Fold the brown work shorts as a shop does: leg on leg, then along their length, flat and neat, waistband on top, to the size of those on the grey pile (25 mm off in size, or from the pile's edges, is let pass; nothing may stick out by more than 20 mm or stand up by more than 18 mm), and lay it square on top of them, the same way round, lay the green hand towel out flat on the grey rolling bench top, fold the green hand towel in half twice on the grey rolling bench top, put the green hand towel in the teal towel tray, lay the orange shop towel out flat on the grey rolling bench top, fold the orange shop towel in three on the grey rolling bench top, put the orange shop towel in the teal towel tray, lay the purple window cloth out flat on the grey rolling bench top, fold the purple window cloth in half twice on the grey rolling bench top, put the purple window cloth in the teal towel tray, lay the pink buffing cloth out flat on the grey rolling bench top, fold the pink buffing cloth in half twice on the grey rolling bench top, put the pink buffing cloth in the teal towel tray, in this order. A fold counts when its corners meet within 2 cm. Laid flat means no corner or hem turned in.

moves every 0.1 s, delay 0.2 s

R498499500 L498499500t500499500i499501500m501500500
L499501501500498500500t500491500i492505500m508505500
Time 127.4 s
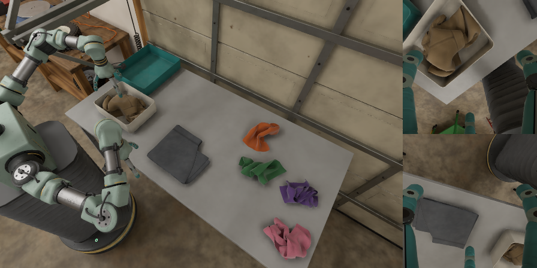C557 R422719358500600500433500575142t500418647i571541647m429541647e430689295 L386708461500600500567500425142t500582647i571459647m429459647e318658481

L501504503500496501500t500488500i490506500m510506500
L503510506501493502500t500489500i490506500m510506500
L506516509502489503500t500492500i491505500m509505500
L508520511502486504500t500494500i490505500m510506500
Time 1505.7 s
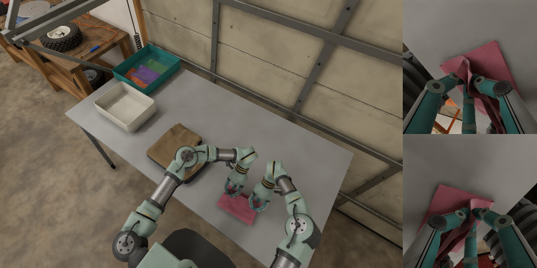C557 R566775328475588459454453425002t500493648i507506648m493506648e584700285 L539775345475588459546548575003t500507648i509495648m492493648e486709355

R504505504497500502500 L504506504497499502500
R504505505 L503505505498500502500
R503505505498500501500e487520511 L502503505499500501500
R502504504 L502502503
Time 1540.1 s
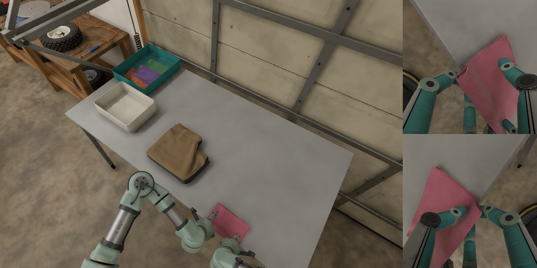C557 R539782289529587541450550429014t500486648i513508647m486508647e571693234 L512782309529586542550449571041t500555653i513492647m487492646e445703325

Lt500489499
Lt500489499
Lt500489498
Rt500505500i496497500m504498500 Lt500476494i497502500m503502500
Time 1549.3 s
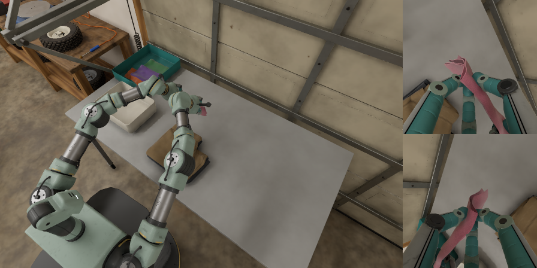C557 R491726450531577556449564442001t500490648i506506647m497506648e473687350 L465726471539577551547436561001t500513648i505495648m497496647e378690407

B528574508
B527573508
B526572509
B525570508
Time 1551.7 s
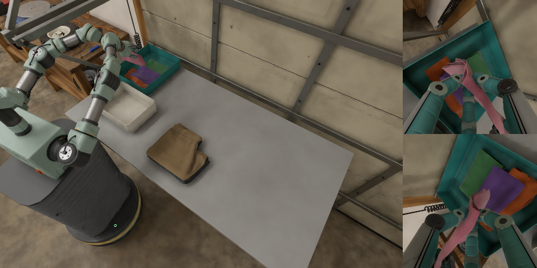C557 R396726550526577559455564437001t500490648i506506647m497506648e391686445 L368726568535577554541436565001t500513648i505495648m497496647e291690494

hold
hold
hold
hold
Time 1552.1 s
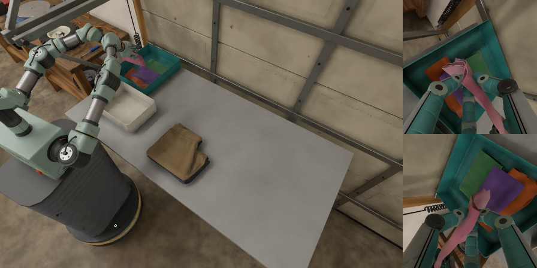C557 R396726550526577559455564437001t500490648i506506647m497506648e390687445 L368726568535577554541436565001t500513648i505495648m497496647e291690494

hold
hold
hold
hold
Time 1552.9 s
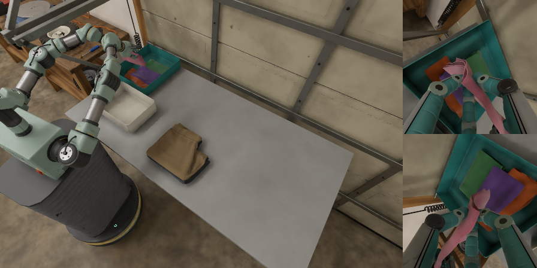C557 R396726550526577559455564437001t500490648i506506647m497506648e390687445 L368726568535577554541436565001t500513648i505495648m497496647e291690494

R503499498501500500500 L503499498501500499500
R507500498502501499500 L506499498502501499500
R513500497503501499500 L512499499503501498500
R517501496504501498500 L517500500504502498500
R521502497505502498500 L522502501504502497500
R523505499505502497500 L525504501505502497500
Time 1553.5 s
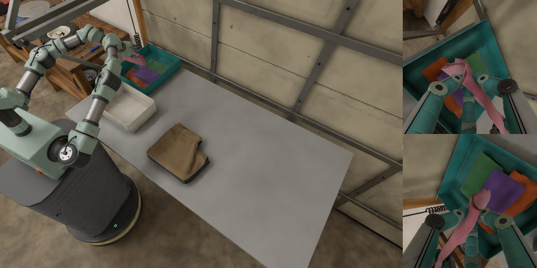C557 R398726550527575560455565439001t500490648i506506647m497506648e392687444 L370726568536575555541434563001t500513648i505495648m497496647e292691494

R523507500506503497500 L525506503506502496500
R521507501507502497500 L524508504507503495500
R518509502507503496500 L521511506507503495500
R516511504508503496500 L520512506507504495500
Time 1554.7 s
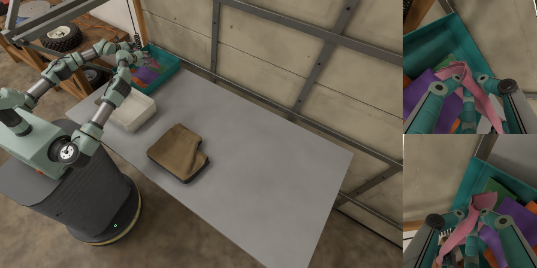C557 R415741557543553573460584463001t500490648i506506647m497506647e401698444 L390741578554554565535416541001t500513648i505495648m497496647e306711492

R500505499502501499500 L500505497
hold
hold
R500498498
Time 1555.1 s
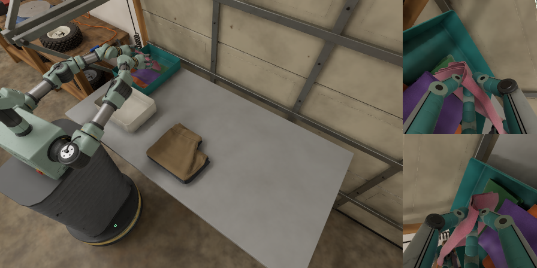C557 R416745558546550574461586466001t500490648i506506647m497506647e400701445 L391745580557550566533413538001t500513648i505495648m497496647e306714492

R500498498
hold
hold
hold
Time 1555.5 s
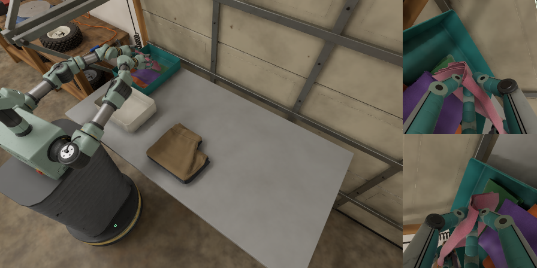C557 R416745558546550574461586467001t500490648i506506647m497506647e400701445 L391745579557550566532413538001t500513648i505495648m497496647e306714492

hold
hold
R499498498 L497498495
hold
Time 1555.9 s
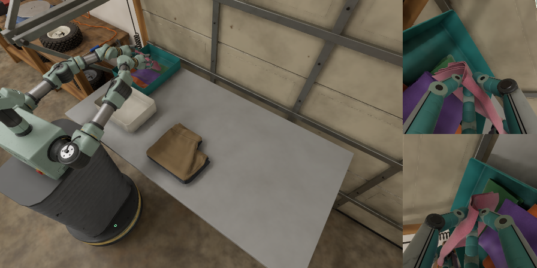C557 R416745558546550574461586466001t500490648i506506647m497506647e400701445 L391745579557550566532413538001t500513648i505495648m497496647e306714492

R499498498
hold
hold
hold
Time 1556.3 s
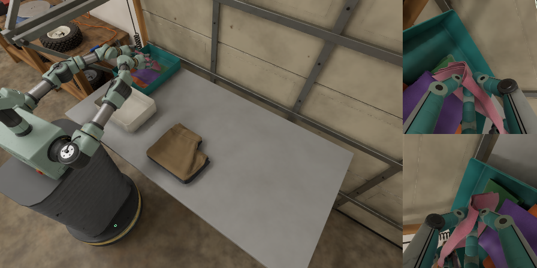C557 R416745558546550574461586467001t500490648i506506647m497506647e400701445 L391745579557550566532413538001t500513648i505495648m497496647e305714493

hold
hold
hold
hold
hold
L498498496
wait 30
R499501498 L498501496
R500504499 L498503496
R499509499 L498507497
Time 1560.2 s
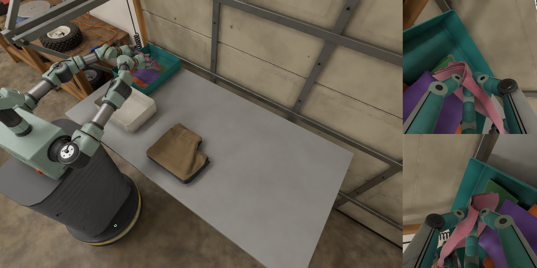C557 R416745558546550574461586466001t500490648i506506647m497506647e400701445 L391745579557550566532413538001t500513648i505495648m497496647e305714493

R499512498 L498509497
R499514498 L498511497
R500514497500499500500 L498511496
R499513496499499500500 L498511495500499501500
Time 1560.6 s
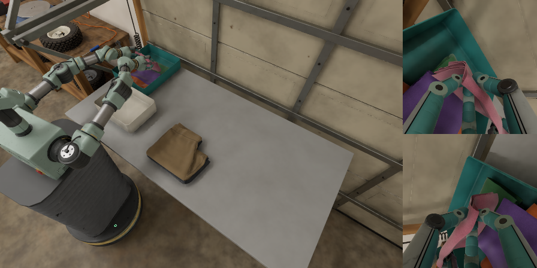C557 R416749558546550574461586466001t500490648i506506647m497506647e400704446 L391748579557550566532413538001t500513648i505495648m497496647e305716493

R498512494498499501500 L497509494499499502500
R495509492498498501500 L495507490498499502500
R494506489498498501500 L491505487498498502500
R492504487498498501500 L488503485498498502500
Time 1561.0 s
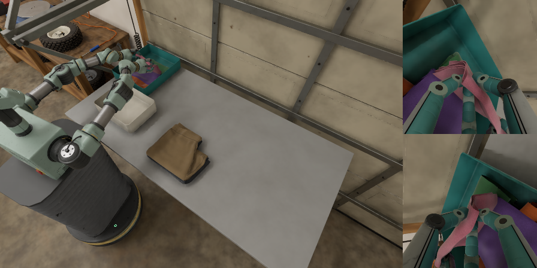C557 R415754557544552573460584464001t500490648i506506647m497506647e401706446 L391753578555552565534414539001t500513648i505495648m497496647e304718493

R492504487497499502500 L488502484498498502500
R492506487496498503500 L488503485496498503500
R492507488494497504500 L489505485495498504500
R492507488492497504500 L490506486493497505500
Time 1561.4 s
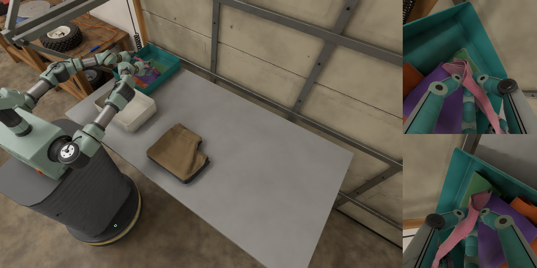C557 R413756553542554573460583461001t500490648i506506647m497506647e404704444 L387754574553554566534416542001t500513648i505495648m497496647e298716495

R493506489492497504500 L491507486493497505500
R493505490493498504500 L492506487494497505500
R495504492495498503500 L493506490496498504500
L495503494
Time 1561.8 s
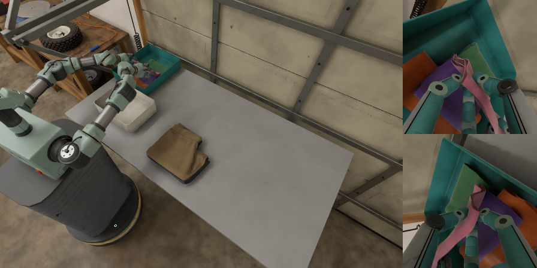C557 R410759550536563569458577452001t500490648i506506647m497506647e406703443 L384757570547562563537422550001t500513648i505495648m497496647e296714496

L497500497498500501500
R499499498
hold
hold
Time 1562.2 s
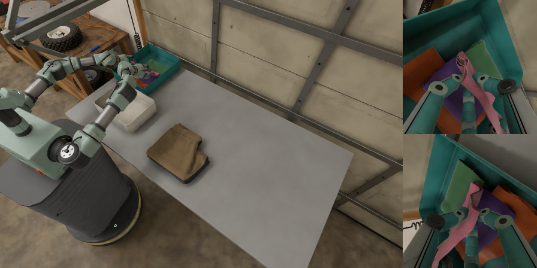C557 R409761549534566567457574449001t500490648i506506647m497506647e406703443 L382759568544566561539425553001t500513648i505495648m497496647e295713496

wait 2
L500499499
hold
L500499499
hold
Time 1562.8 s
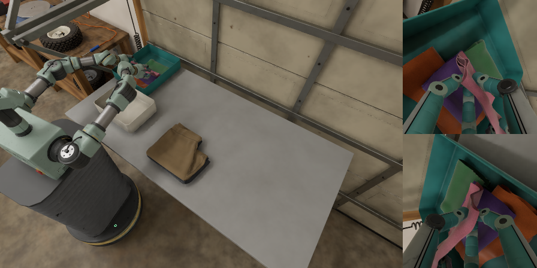C557 R409761549534566567457574449001t500490648i506506647m497506647e406703443 L383759569544566561539425553001t500513648i505495648m497496647e296713496

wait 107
R499499498499500501500 L499500497499499501500
R498501497497499502500 L499501495498499502500
R498503496495499503500 L498504492496498503500
R498505494493498504500 L497506491494498504500
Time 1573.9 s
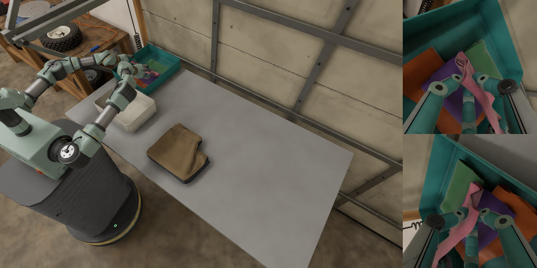C557 R409761548534566567456574449001t500490648i506506647m497506647e406703443 L383759569544567560539425554001t500513648i505495648m497496647e296713496

R497506494492498504500 L496508490493498505500
R497507494492498504500 L496508490492498506500
R496508494492498504500 L496509490492498506500
R496508493492498504500 L495509491492498506500
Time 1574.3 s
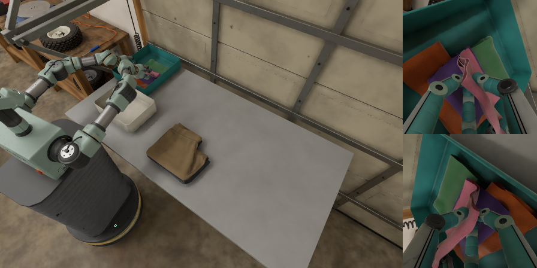C557 R408763547529574561454567441001t500490648i506506647m497507647e405704443 L382762566539573556542432560001t500513648i505495648m497496647e299712495

R496508493491498504500 L495510492493498505500
R497509493491499504500 L496510492493498505500
R496508494492499504500 L496510492493498505500
R495508494492499504500 L497509491492499505500
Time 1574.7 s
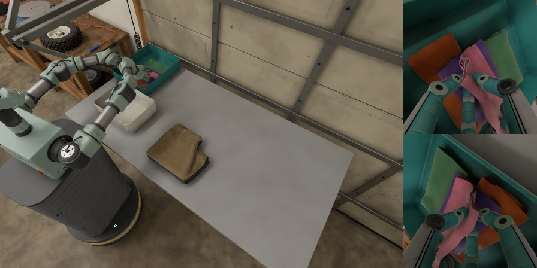C557 R407767545525580554453559434001t500490648i506506647m497507647e404706444 L380766564533580550544440567001t500513648i505495648m497496647e302713493

R496507494492499504500 L495508492493499505500
R496507494493499503500 L496506493493499504500
R496505494494499503500 L496505494495499504500
R497503494496499502500 L496504495496500503500
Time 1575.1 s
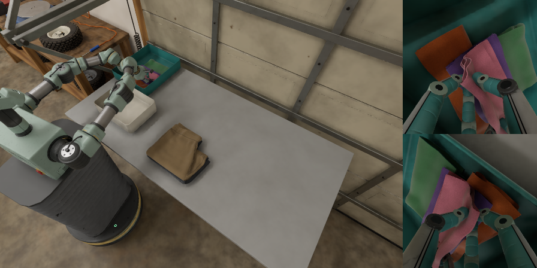C557 R406771544519587545451548427001t500490648i506506647m497507647e398710447 L379770561526587542547450573001t500513648i505495648m497496647e310714490

R498501495 L497502495498500502500
R499499496499500500500
hold
hold
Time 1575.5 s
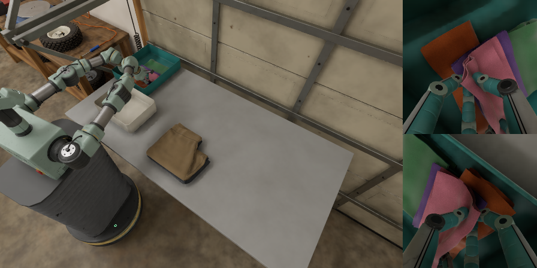C557 R405773543517590541451543425001t500490648i506506647m497507647e396711448 L379772561523590538548456576001t500513648i506495648m497496647e316716486

hold
hold
hold
hold
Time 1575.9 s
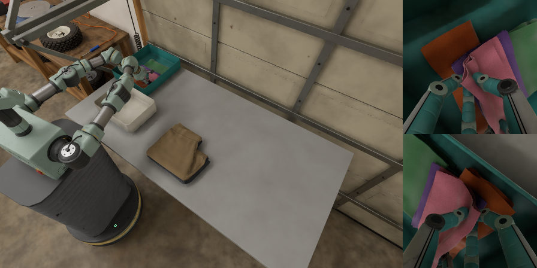C557 R405773543517590540451543424001t500490648i506506647m497507647e395711448 L379772561523590538548456576001t500513648i506495648m497496647e317716486

R500497497502501499500 L496496497501500499500
R501495498504501498500 L496494497503500498500
R503492499507501497500 L495491499506501496500
R503490500508501496500 L496489500508501494500
R503488501509501496500 L497488502508502494500
R503487502510501496500 L499487502508502494500
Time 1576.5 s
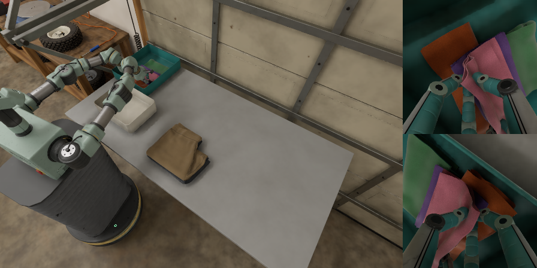C557 R406771543520587545451548428001t500490648i506506647m497507647e400709446 L378771561526587542547451573001t500513648i506495648m497496647e306714492

R504488502510502496500 L501487503508502494500
R504489502510502495500e504493497 L503486503509502493500
R504488502510502495500 L504486505509502493500
R504487503510502495500 L504485506509502494500
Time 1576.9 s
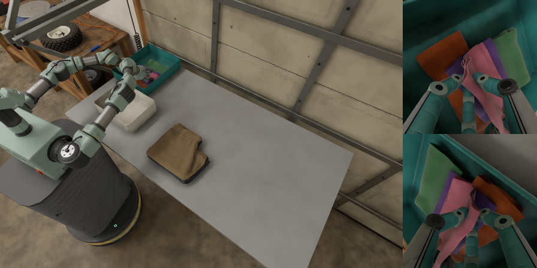C557 R407767545525580554452559435001t500490648i506506647m497506647e404705444 L379766563533580550544440567001t500513648i506495648m497496647e299712495

R504488503509502496500 L504485507508502494500
R504489504509502496500 L505486507508502494500
R504490505509502496500 L505488507508502494500
R505490506508502495500 L506490507508502494500
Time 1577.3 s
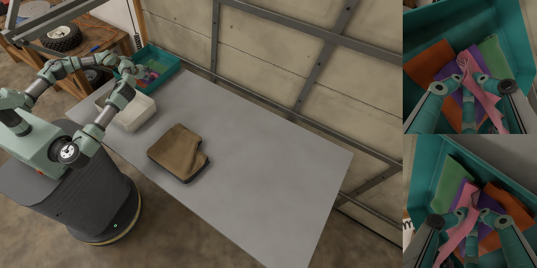C557 R409763547531571563455569444001t500490648i506506647m497506647e406702443 L381761566541571557541430558001t500513648i505495648m497496647e296712496

R505490506507502496500 L507490507507502495500
R505490506507502496500 L507490508506502495500
R505491506507502496500 L508490508506502495500
R505492506507502496500 L507491508506502495500
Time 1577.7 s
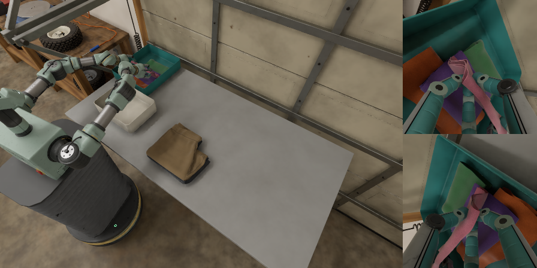C557 R411759550536563569457577452001t500490648i506506647m497506647e405702443 L384758570547563562537422551001t500513648i505495648m497496647e296714496

R505493505506502497500 L505493507505502496500
R504495504505501498500 L503494505504501497500
R502496501503501498500 L501496502
hold
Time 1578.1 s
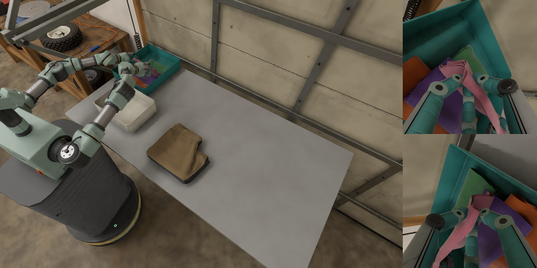C557 R413757553540556573459582460001t500490648i506506647m497506647e404703444 L386755573551556565534417544001t500513648i505495648m497496647e297716496

hold
hold
hold
hold
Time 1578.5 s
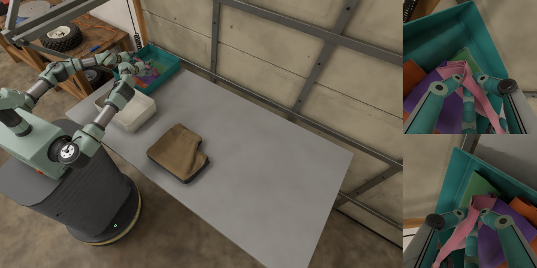C557 R413756554541554573460583461001t500490648i506506647m497506647e404703444 L387754574552555566534416543001t500513648i505495648m497496647e297716496

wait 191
R499500497499499501500 L498499496
R497501496498499501500 L497500494499500501500
R495503494496499502500 L496502492498499502500
R494504492495498502500 L495504491496498503500
R494505492494498503500 L494506490495498504500
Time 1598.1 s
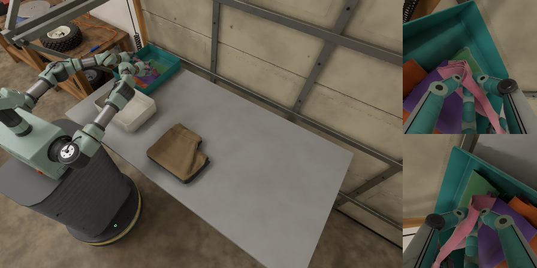C557 R413757553540556573459582460001t500490648i506506647m497506647e404703444 L386755573552556565534417544001t500513648i505495648m497496647e296715496

R495507492494498504500 L494507489495498505500
R494508492494498504500 L494508488495498505500
R495510492493497504500 L494509488494498505500
R495509492493497503500 L494509489494498505500
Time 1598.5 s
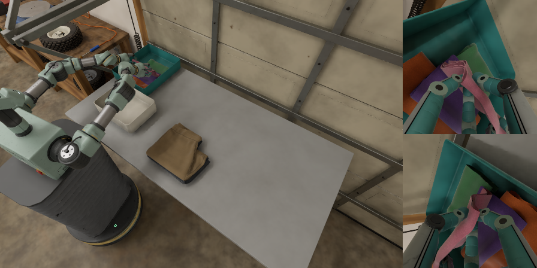C557 R411759551537561570458578454001t500490648i506506647m497506647e404702443 L385757571548561563537421549001t500513648i505495648m497496647e296714496

R496509493493498504500 L495509490493498505500
R496508494493498504500 L495509491494498504500
R497507494494498503500 L495509492494498504500
R497506495495498502500 L496507493496498503500
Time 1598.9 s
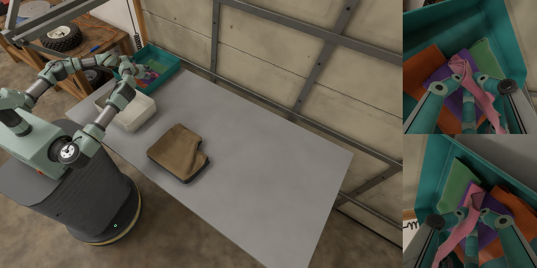C557 R409764549532569565456572446001t500490648i506506647m497506647e405704443 L383761567542568560540427556001t500513648i505495648m497496647e297714495

R498504495497499502500 L497505495497499502500
R498502496498500501500
L498500498499500501500
R499499498
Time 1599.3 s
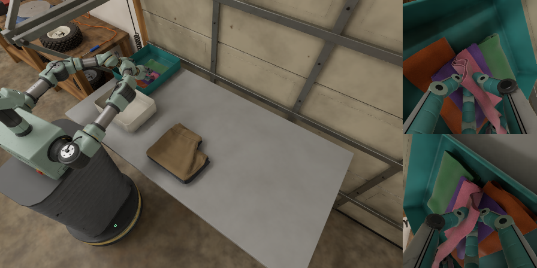C557 R408767548528574561455566440001t500490648i506506647m497507647e405705444 L382765565538573556541432561001t500513648i505495648m497496647e299714495

hold
hold
hold
hold
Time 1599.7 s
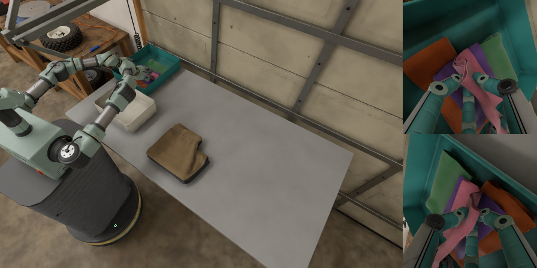C557 R408767547528575560455566440001t500490648i506506647m497507647e404705444 L381765565537574555542433561001t500513648i505495648m497496647e299714495

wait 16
R499499497 L498500497
R499501496499500501500 L497502497499499500500
R498502495498499501500 L496505496498499501500
R498503495497499502500 L496506496497499502500
R497504495 L496506495497499502500
R498504496498499501500 L496505495497499502500
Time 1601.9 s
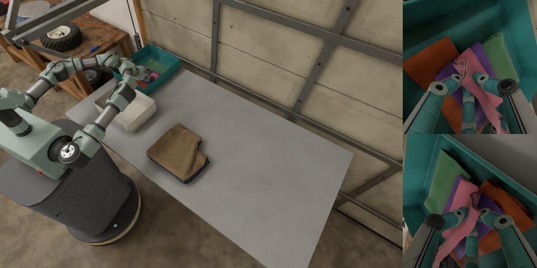C557 R408768547527576559454564438001t500490648i506506647m497507647e405706444 L381767565537575555542434563001t500513648i505495648m497496647e299714495

R498503496498499501500 L496504496498499502500
R499501496498499501500 L497503496
L498501497499500501500
hold
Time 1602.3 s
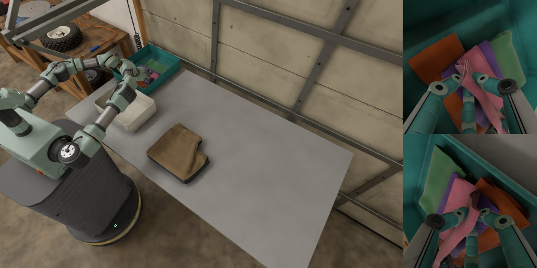C557 R407770546525578557454562436001t500490648i506506647m497507647e405706444 L379769564534578552543438565001t500513648i505495648m497496647e300715495

hold
hold
R498499497499501500500 L498499498
R498500496 L497500497499500500500
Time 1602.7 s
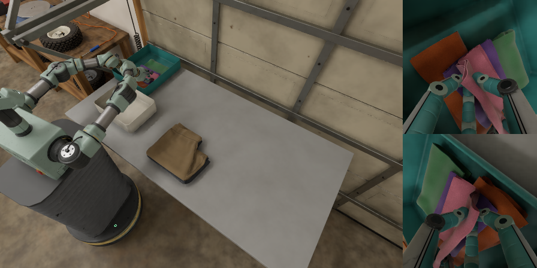C557 R407770545525579557454561435001t500490648i506506647m497507647e405706444 L379770564534579552543438566001t500513648i505495648m497496647e300715494

R496500496498500501500 L496501495499499501500
R496501495498500501500 L496501494498499501500
R496501495498500501500 L497500494
L497500495498500501500
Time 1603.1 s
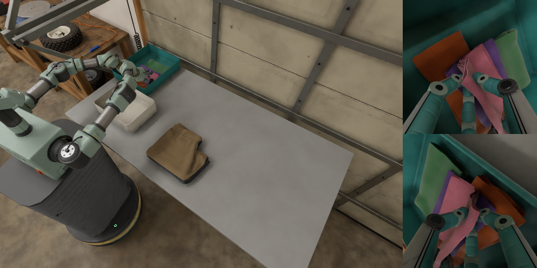C557 R406771545524580555453559434001t500490648i506506647m497507647e404706444 L378771563533580551543440567001t500513648i505495648m497496647e300715495

R498499497499500500500
hold
hold
hold
